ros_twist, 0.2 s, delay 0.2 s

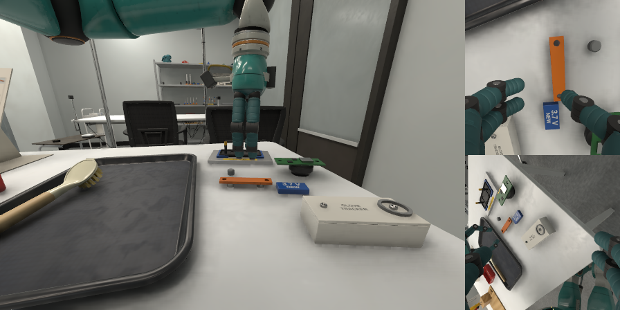R 437 -257 961, 23 60 -77, -27 -72 -64, 110, tips 0 -64 145, 12 63 146, -12 62 147. L 474 126 846, 0 0 -100, 98 19 0, 39, tips 0 28 145, 12 -27 147, -12 -27 147. Base. Head 22 17. Camera 178 35 923, 88 36 -29, 38 -92 0

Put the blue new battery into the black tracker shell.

right_twist: {linear: {x: 0.000, y: 0.000, z: 0.000}, angular: {x: 0.00, y: 0.00, z: 0.00}}
right_gripper: {position: 0.110}
right_thumb: {thumb_x: 0.000, thumb_y: 0.000, thumb_z: 0.000}
right_index: {index_x: 0.000, index_y: 0.000, index_z: 0.000}
right_middle: {middle_x: 0.000, middle_y: 0.000, middle_z: 0.000}
left_twist: {linear: {x: 0.064, y: -0.142, z: -0.063}, angular: {x: -0.03, y: 0.01, z: 0.22}}
left_gripper: {position: 0.042}
left_thumb: {thumb_x: 0.000, thumb_y: 0.000, thumb_z: 0.000}
left_index: {index_x: 0.000, index_y: 0.000, index_z: 0.000}
left_middle: {middle_x: 0.000, middle_y: 0.000, middle_z: 0.000}
cmd_vel: {linear: {x: 0.000, y: 0.000}, angular: {z: 0.00}}
head: {pan: 0.00, tilt: 0.00}
